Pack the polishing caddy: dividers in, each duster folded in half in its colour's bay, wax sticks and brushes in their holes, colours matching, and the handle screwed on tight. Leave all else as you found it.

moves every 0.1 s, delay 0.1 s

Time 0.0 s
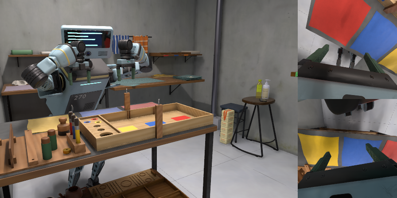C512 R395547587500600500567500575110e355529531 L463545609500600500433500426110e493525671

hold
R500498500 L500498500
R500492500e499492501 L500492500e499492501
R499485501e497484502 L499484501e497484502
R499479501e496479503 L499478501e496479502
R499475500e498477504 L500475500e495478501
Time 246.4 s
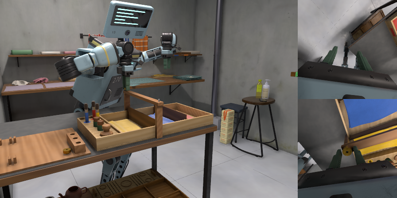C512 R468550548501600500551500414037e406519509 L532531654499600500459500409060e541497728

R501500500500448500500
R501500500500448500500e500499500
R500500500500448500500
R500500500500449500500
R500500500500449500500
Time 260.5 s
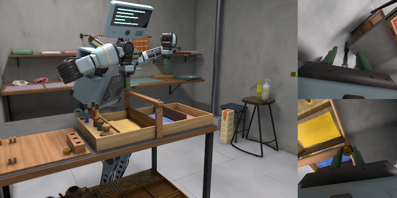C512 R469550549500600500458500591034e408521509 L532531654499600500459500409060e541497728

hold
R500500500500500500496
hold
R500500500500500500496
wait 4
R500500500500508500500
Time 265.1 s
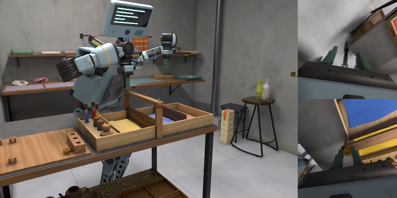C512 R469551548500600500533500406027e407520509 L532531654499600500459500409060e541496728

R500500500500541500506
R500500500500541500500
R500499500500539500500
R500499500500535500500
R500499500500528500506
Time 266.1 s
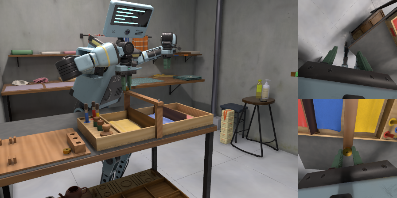C512 R469550548500600500433500426028e407519509 L532531654499600500459500409060e541496728

hold
R500500500500501500490
hold
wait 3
R500500500500504500500
R500500500500508500500
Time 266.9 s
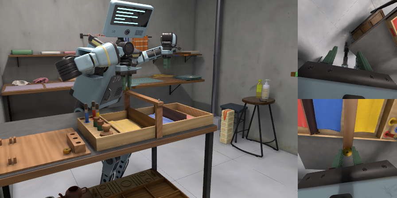C512 R469550548500600500433500426027e407519509 L532531654499600500459500409060e541496728

R500500500500510500500
R500500500500510500500
R500500500500510500500
R500500500500510500500
hold
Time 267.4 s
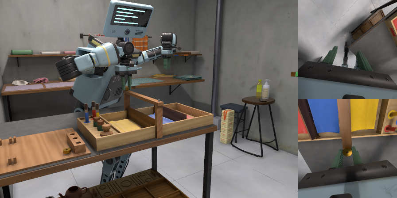C512 R469550548500600500422500437027e407519509 L532531654499600500459500409060e541496728

R500500500500502500500
hold
hold
R500500500500504500500
R500500500500508500500
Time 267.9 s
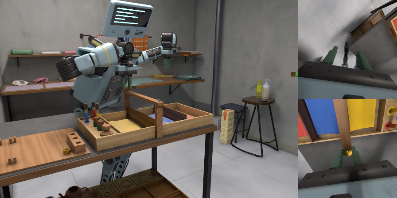C512 R469550548500600500419500442027e407519509 L532531654499600500459500409060e541496728

R500500500500510500500
R500500500500510500500
R500500500500509500500
R500500500500508500500e499496500
R500500500500505500500
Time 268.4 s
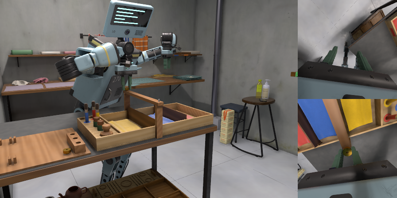C512 R469550548500600500410500457026e407519509 L532531654499600500459500409060e541496728

hold
hold
hold
R500500500500505500500
R500500500500510500500
R500500500500512500500
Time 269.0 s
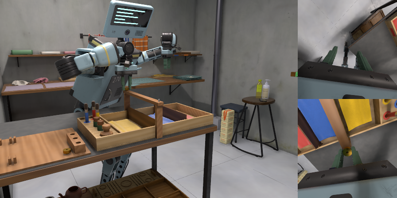C512 R469550548500600500408500462026e406518509 L532531654500600500459500409060e541497728

R500500500500513500500
R500500500500513500500
R500500500500512500500
R500500500500508500500
hold
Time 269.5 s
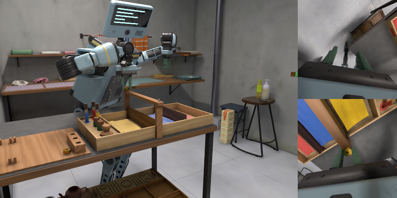C512 R469550549500600500402500481025e407518509 L532531654499600500459500409060e541497728

hold
R500500500500505500500
R500500500500507500500
R500500500500507500500
R500500500500507500500
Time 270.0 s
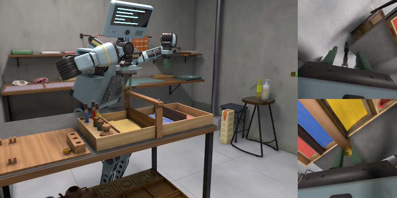C512 R469550549500600500401500487025e407518509 L532531654499600500459500409060e541497728

R500501500500508500500
R500501500500507500500
R500501500500505500500
hold
hold
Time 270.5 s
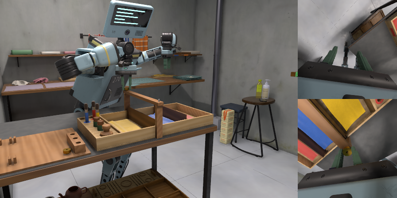C512 R469550549500600500400500496026e407518509 L532531654500600500459500409060e541497728

R500501499500506500500
R500501499500511500500
R500501500500514500500
R500500500500514500500
R500500499500513500500
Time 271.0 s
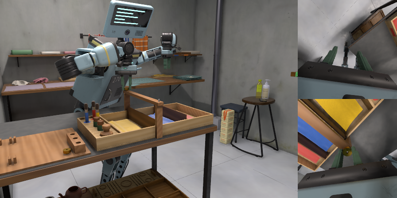C512 R469551549500600500400500508027e407518509 L532531654499600500459500409060e541497728

R500500499500512500500
R500500499500508500500
hold
R500500500
hold
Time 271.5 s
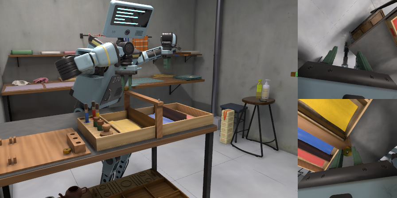C512 R469551548500600500403500522027e407518509 L532531654499600500459500409060e541497728

hold
R500500500500505500500
R500500500500509500500
R500500500500511500500
R500500500500511500500
R500500500500511500500
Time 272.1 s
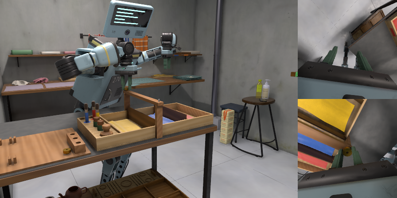C512 R468551548500600500406500534027e407518509 L532531654499600500459500409060e541497728

R500500500500510500500
R500500500500506500500
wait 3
R500499500
R500498500
R500497500
R500496500
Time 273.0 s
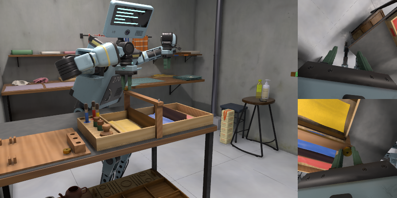C512 R468551548500600500410500544027e407518509 L532531654499600500459500409060e541497728

hold
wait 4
R499497501500500499515
hold
R500497500
hold
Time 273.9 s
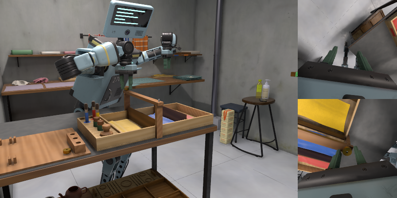C512 R468549549501600500410501545042e406518509 L532531654500600500459500409060e541497728

hold
hold
hold
R499490499500497500500
R497481497500494500500
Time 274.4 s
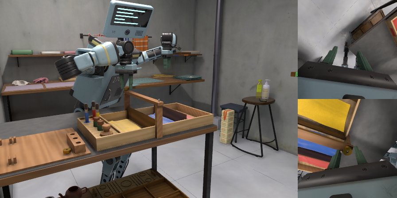C512 R468549548500600500410500544042e406518509 L532531654499600500459500409060e541497728

R495480489500489500500
R492484480500484501500
R489491474500482501500
R488498472500482500500
R488502472500482500500
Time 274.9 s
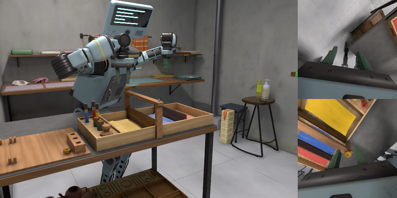C512 R464541539500600500402500519042e401516509 L532531654499600500459500409060e541497728

R488502472500482500500
R488502472499482500500
R487502472499482500500
R487502471500482500500
R488502470500482499500
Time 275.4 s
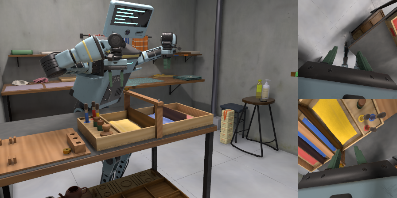C512 R458542523500600500401500485042e388515512 L532531654499600500459500409060e541497728

R488502471500482500500
R488502472499482500500
R488502472499481500500
R487502472500481500500e491502503
R487502472500482500500
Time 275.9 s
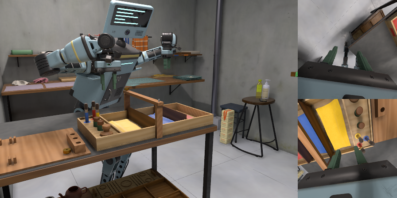C512 R451543507500600500412500452042e380514516 L532531654499600500459500409060e541497728

R488501472499482500500
R488502472499482500500
R488502472500482500500
R488502471500482500500
R487502471499482500500
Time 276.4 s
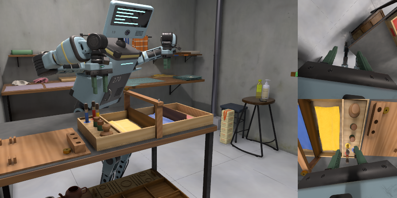C512 R445544491500600501434500425042e377514517 L532531654500600500459500409060e541497728

R487502472499482500500
R488501473500482500500
R489501472500481500500
R489501471499481500500
R488501471499482500500
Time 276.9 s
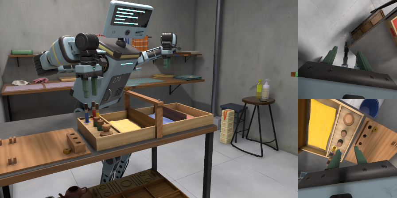C512 R438545476500600501464501407042e377514517 L532531654499600500459500409060e541497728

R488501472499482500500
R488502472499482500500
R488503472500482500500
R488503472500482500500
R487503472499482500500
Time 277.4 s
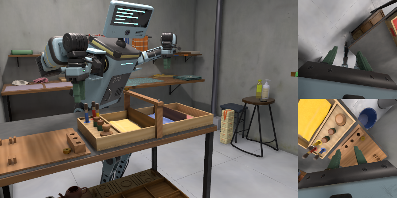C512 R432546460500600501497501400042e382515515 L532531654500600500459500409060e541497728

R488505474499482500500
R490509475499482500500
R491515476499481500500
R491522478500481500500
R493532482500483500500
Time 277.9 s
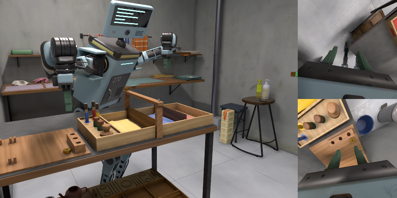C512 R426552446501600500532500405042e390516512 L532531654500600500459500409060e541497728

R495540486499484501500
R498545491499485501500
R499547495499486500500
R499547497500488499500
R499545497500490499500e505506499
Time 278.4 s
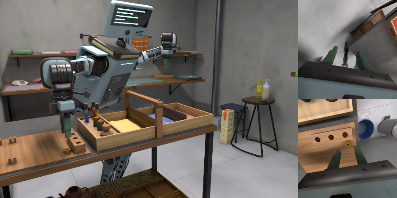C512 R424575440500600500558500418042e393520511 L532531654499600500459500409060e541497728

R500537498
R500526499
R500514500
R500503500
hold
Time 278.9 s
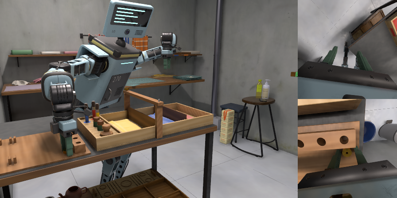C512 R424590440501600500563500422042e395524511 L532531654499600500459500409060e541496728

hold
R499500500500499500496
hold
R499500500500500500496
hold
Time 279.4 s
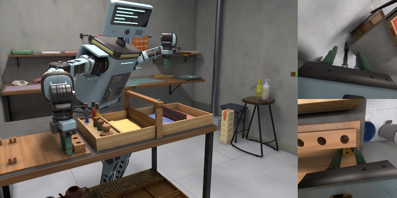C512 R424590440501600500564500423034e395524511 L532531654499600500459500409060e541496728

R500500500500500500496
hold
R500500500500500500496
hold
R500500500500500500496
